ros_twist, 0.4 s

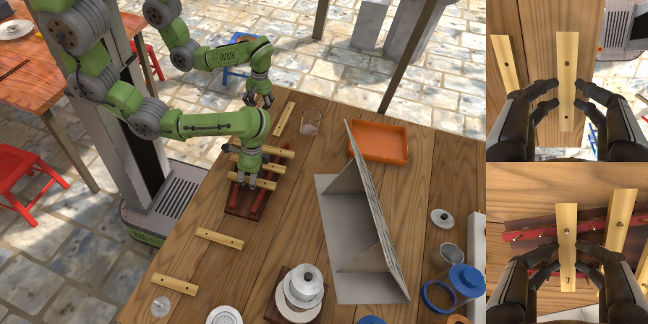R 492 -160 54, 0 0 -100, -5 100 0, 23, tips 18 -19 147, 18 20 146, -18 20 146, -18 -19 146. L 406 179 41, 0 0 -100, -100 5 0, 23, tips 19 19 146, 18 -20 146, -18 -20 146, -18 19 146. Base. Camera 673 -723 895, -21 58 -79, 94 34 0

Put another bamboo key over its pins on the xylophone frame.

right_twist: {linear: {x: 0.000, y: 0.000, z: 0.000}, angular: {x: 0.00, y: 0.00, z: 0.00}}
right_gripper: {position: 0.008}
right_thumb: {thumb_x: 0.000, thumb_y: 0.000, thumb_z: 0.000}
right_index: {index_x: 0.000, index_y: 0.000, index_z: 0.000}
right_middle: {middle_x: 0.000, middle_y: 0.000, middle_z: 0.000}
right_ring: {ring_x: 0.000, ring_y: 0.000, ring_z: 0.000}
left_twist: {linear: {x: 0.001, y: -0.001, z: 0.063}, angular: {x: 0.00, y: 0.00, z: 0.00}}
left_gripper: {position: 0.008}
left_thumb: {thumb_x: 0.000, thumb_y: 0.000, thumb_z: 0.000}
left_index: {index_x: 0.000, index_y: 0.000, index_z: 0.000}
left_middle: {middle_x: 0.000, middle_y: 0.000, middle_z: 0.000}
left_ring: {ring_x: 0.000, ring_y: 0.000, ring_z: 0.000}
cmd_vel: {linear: {x: 0.000, y: 0.000}, angular: {z: 0.000}}
